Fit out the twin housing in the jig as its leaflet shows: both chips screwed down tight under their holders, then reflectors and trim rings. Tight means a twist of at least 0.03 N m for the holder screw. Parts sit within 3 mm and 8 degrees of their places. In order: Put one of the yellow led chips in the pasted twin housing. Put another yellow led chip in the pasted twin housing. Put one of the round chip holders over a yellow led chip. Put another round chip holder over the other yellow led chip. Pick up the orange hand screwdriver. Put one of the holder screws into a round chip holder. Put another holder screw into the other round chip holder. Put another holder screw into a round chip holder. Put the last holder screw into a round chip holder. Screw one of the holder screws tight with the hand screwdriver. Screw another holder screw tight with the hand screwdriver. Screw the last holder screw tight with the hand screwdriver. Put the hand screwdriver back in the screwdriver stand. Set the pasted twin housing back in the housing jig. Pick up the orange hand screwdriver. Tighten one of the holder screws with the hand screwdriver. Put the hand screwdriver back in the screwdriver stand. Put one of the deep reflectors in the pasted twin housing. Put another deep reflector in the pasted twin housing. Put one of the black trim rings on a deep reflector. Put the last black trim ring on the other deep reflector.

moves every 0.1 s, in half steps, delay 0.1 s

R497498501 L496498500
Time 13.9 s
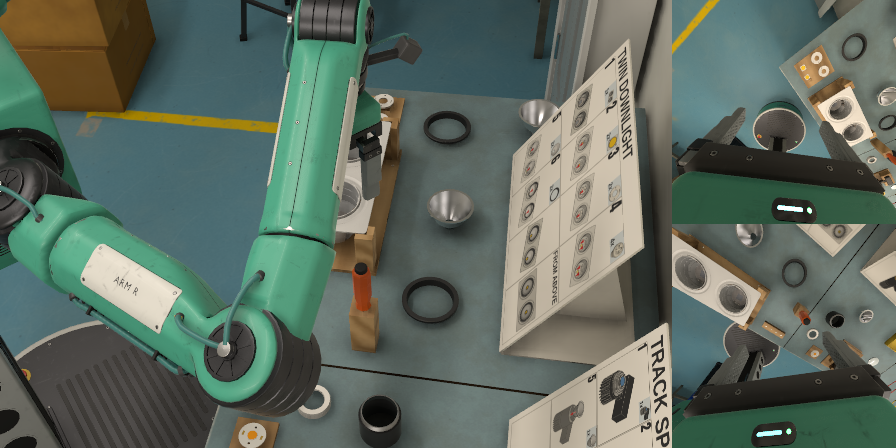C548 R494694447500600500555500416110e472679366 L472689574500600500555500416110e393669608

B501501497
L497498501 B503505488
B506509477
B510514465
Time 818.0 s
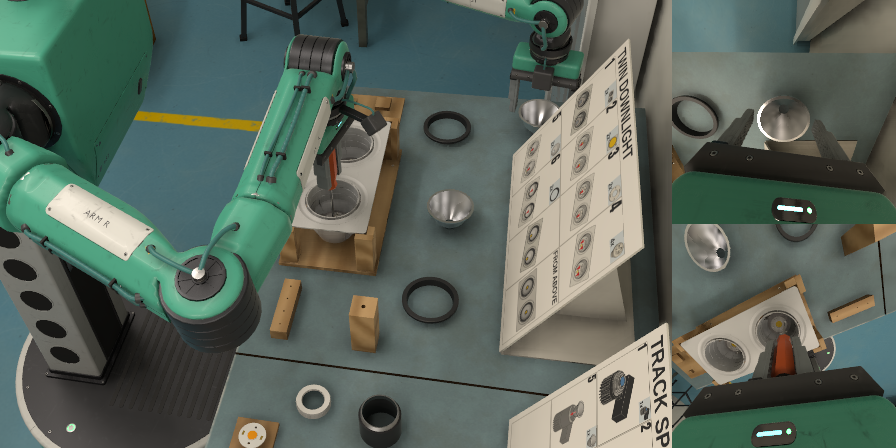C548 R486735484501600500464500407025e455694398 L578760545500600500594500465086e495702590

R500498500500412500500
R498498499500412500500
R497498501500412500500
R498498499500414500500
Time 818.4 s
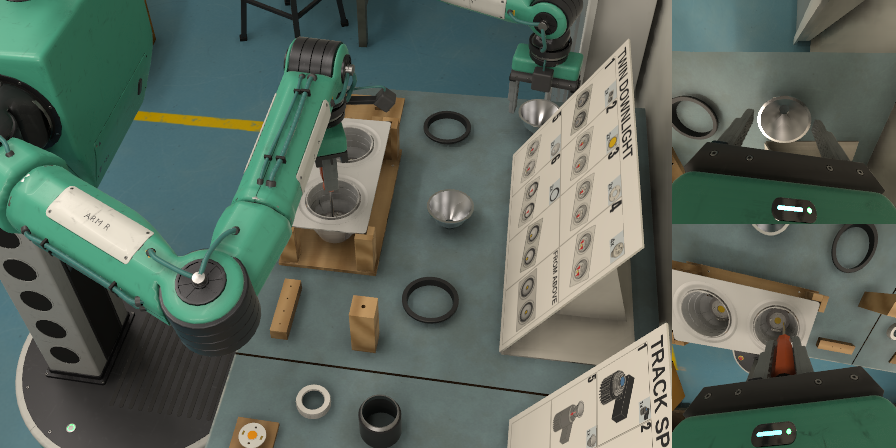C548 R486735484500600500528500404025e454696398 L578760545500600500594500465086e495703590

R497498501498414499500e501496503
R497498501498414499500
R497498501500414500500
R497500501500412500500
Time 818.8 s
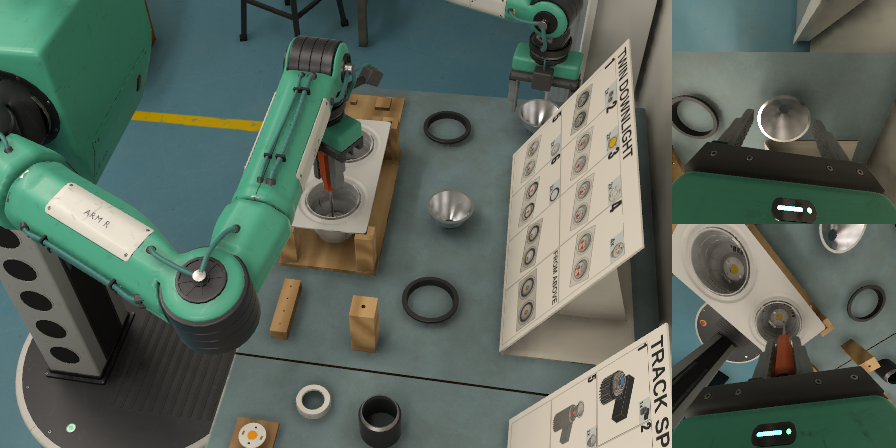C548 R486735484500600500579500439025e455695398 L578760545500600500594500465086e495702590

R498498499500412500500
R498498499500412500500
R498498499500414500500
R498498499500412500500
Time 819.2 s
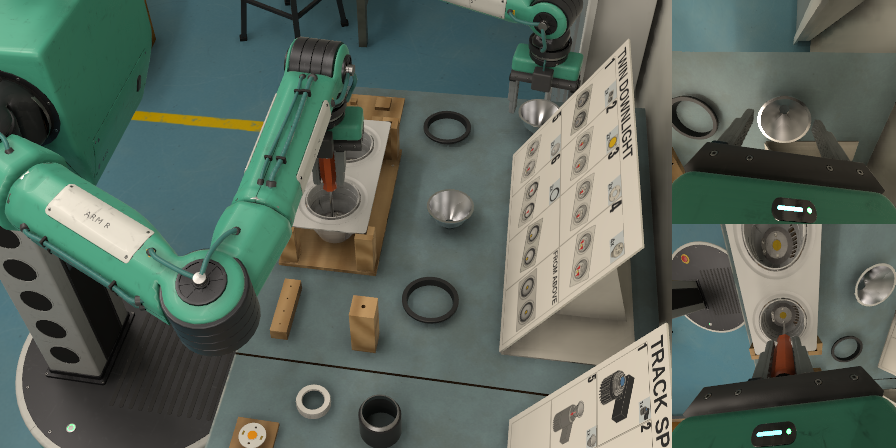C548 R486735484500600500600500498025e454696398 L578760545500600500594500465086e495702590

R498498499500412500500
R498498499500432500500e500496500
R497498501500466500500 Le502508490
Re500498500
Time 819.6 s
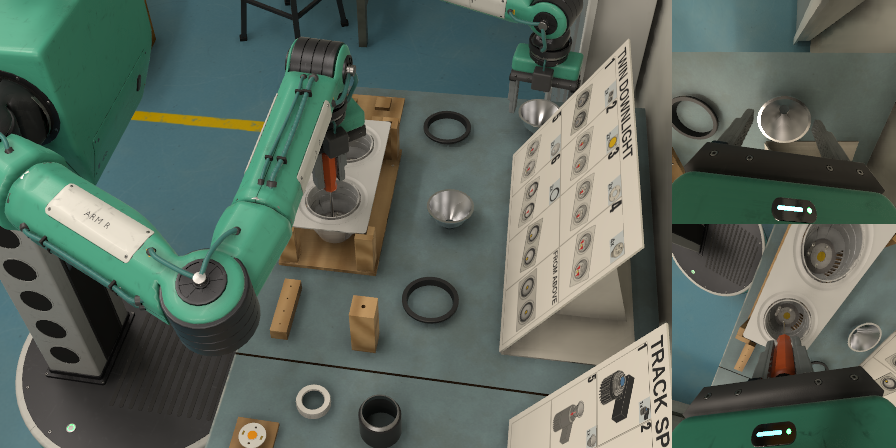C548 R486735484500600500586500550025e454696398 L578760545500600500594500465086e495702590

Le500508489
R496494499501500498500
hold
hold
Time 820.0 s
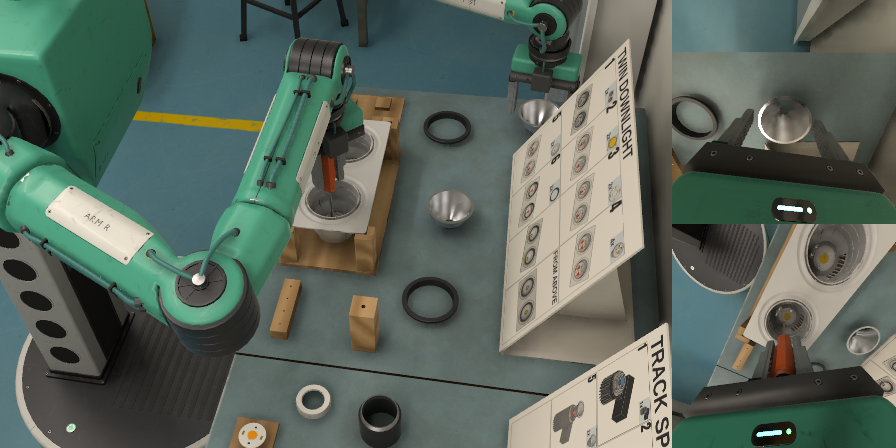C548 R485735484500600500586500551025e454696398 L578761545500600500594500465086e495703590

hold
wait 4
R499498502
hold
hold
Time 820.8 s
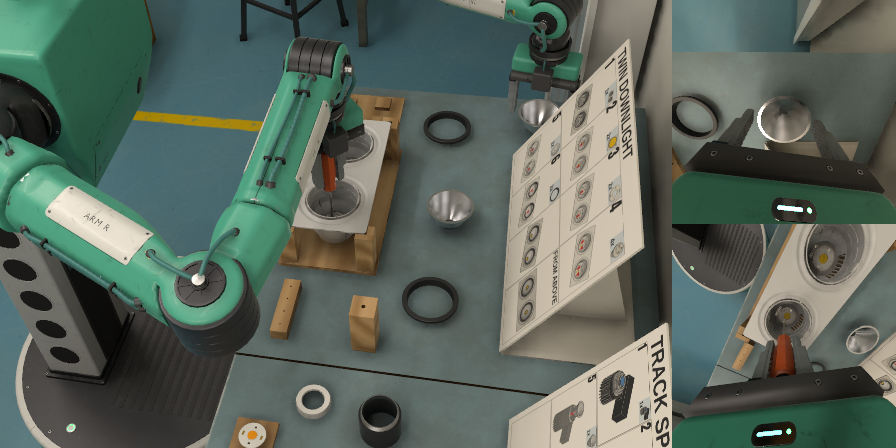C548 R485735484500600501586500551025e454696397 L578760545500600500594500465086e495703590

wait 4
R498500499
R498502499
R498504499
hold
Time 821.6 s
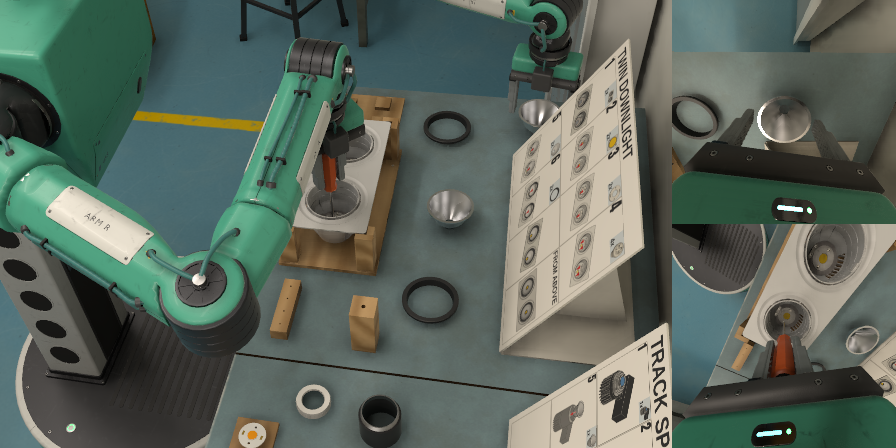C548 R486736484500600500586500551025e454696398 L578760545500600500594500465086e495703590

R497502501
R497504501
R496504500
R496504499
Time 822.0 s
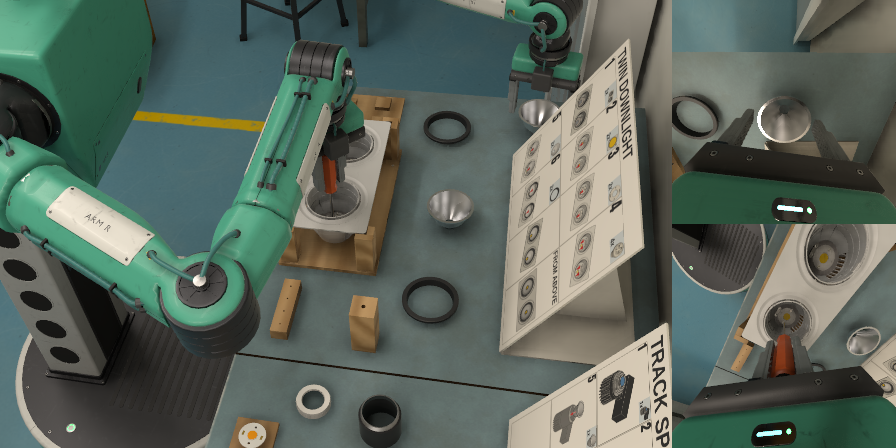C548 R486737484500600500586500551025e454697398 L578760545500600500594500465086e495703590

R498504499
hold
hold
hold
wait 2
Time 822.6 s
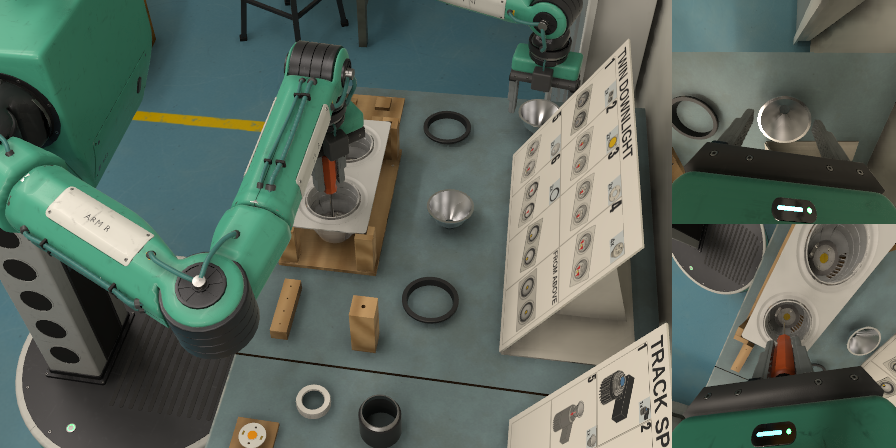C548 R486737484500600501586500551025e454697397 L578760545500600500594500465086e495703590

R497506501
hold
R497506501500510500500
R497506501500532500500
R498506499500550500500
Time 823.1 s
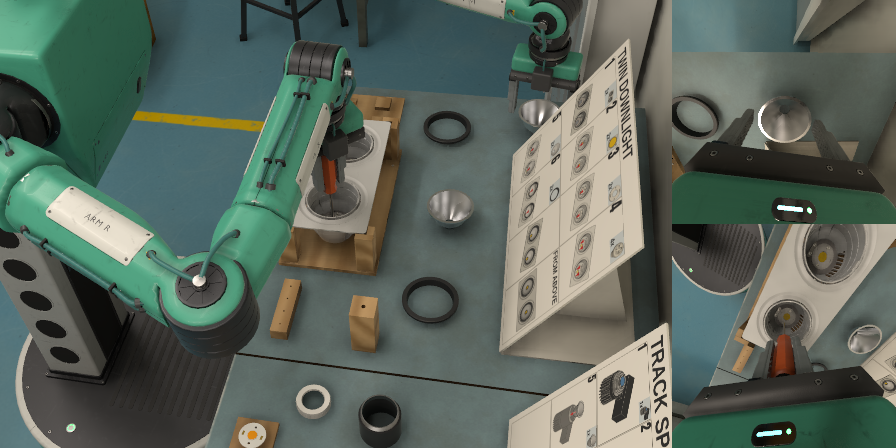C548 R485737484500600500589500546025e454697398 L578760545500600500594500465086e495703590

R498506499500556500500
R498506499500548500500
R498506499500532500500
R498508499500522500500
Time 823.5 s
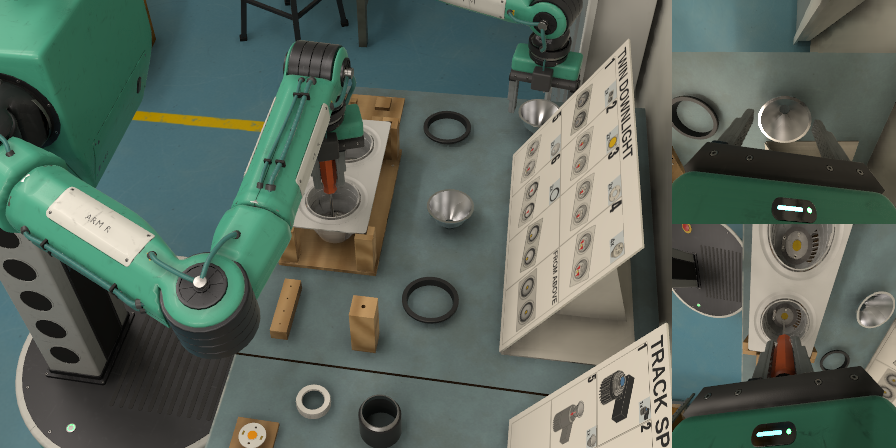C548 R485737484501600500599499513025e454698398 L578760545500600500594500465086e495703590

R498506499500520500500
R498506499500520500500
R498506499500518500500
R498506499500518500500
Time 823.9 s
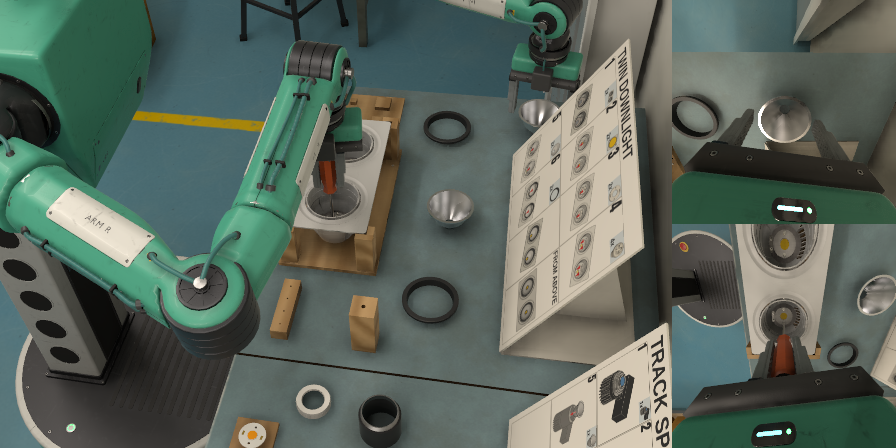C548 R486737484500600500600500499025e454698398 L578760545500600500594500465086e495703590

R496506499500520500500
R496506499500520500500
R500506500499518502500
R498506499499518502500
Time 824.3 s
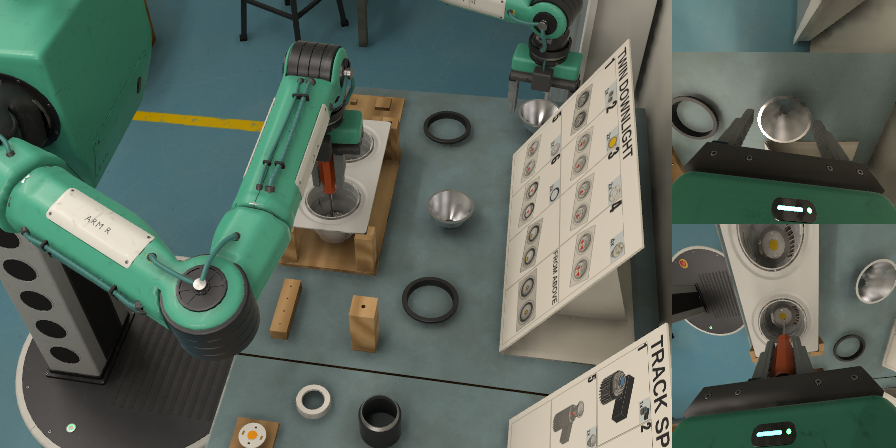C548 R485737484501600501599499486025e454698398 L578760545500600500594500465086e495703590

R496506499500518500500
R498506499500526500500
R498506499500542500500
R498508499500552500500
